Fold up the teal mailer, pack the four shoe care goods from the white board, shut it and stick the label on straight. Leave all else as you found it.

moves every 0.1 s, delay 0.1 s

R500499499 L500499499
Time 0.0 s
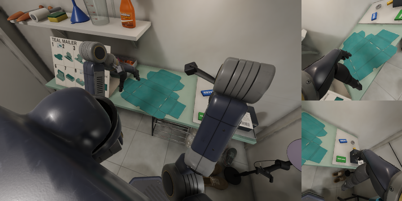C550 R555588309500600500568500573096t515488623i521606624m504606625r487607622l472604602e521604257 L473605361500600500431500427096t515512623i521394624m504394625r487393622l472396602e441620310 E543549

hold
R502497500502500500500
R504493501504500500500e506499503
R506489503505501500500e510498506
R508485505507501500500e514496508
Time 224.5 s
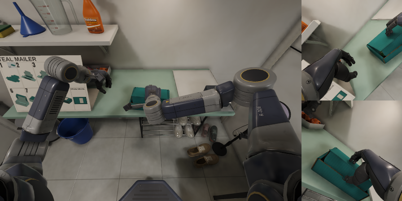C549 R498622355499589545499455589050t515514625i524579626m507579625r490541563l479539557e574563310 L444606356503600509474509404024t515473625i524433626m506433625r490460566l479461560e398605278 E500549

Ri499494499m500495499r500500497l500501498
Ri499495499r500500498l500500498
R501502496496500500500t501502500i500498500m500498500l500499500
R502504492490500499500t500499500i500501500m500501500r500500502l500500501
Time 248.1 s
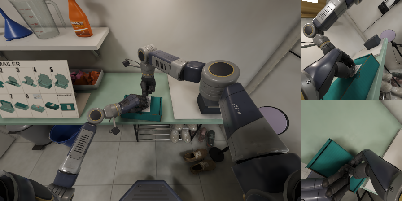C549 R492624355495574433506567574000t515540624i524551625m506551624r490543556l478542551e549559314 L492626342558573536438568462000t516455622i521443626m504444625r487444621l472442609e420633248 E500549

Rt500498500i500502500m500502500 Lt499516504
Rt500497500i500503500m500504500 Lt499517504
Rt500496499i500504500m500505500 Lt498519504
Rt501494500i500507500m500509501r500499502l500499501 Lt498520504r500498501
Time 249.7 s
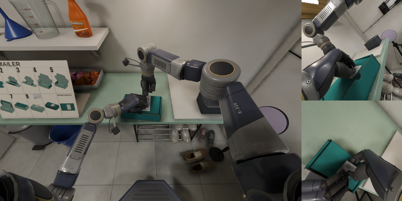C549 R492623357495576435506565576013t514533624i524562626m506560625r490540565l479539559e548559314 L492625342558572537439569462000t514459624i521444626m504444625r488443622l472442609e420633249 E500549

R502492514510501500500t504493502i500498500e506487499 Lt501528503
R503482512513502499500t502497501i500497499 Lt503529503
R503480507512502499500t499504500m500508501 Lt504528504r500502499
R501489501t497508498m500491498 Lr501504499
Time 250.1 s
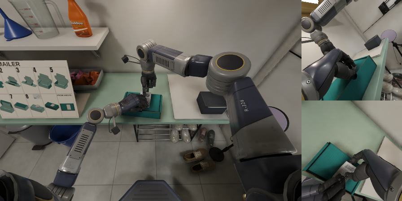C549 R493620362495585447508553584029t518524626i524561626m507575629r490540566l479539559e552553313 L492625342558572537438569462002t514461623i521444626m504444625r487439623l472442609e420633248 E500549

Rt497508498i500499500m499485497
Rm499486497
Lt503526504
Rm500497499
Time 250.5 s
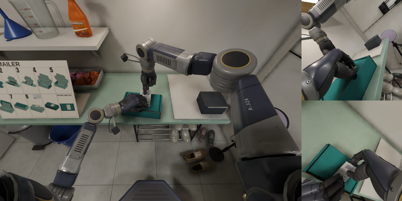C549 R493617362495587452509549587014t515532624i524560625m506562626r490540566l479539559e553551312 L492625342558573537438569462003t514462623i521444626m504444625r488443622l472442609e420633248 E500549

Rt500501500i499500500
Ri499501500 Lt503526504
R501500499
hold
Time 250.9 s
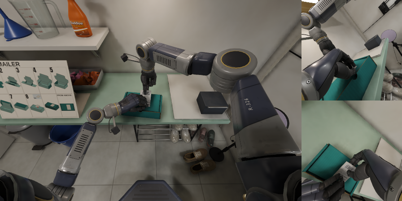C549 R493617362495587452509549587012t515533624i523560625m506561625r490540566l479539559e553551313 L492625342558573537438569462002t515461623i521444626m504444625r488443622l472442609e420633248 E500549

Lt504526504
R501499500i501500501
hold
L502503500
